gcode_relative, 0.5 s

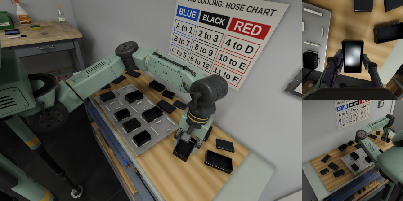R 580 -348 947, 0 -1 -100, 29 -96 1, 52. Base. Camera 280 -469 1392, 51 57 -65, 78 -62 7

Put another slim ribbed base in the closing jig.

G91 G1 X24.6 Y112.6 Z-3.3 A-0.1 B0.0 C-13.1 S43.0
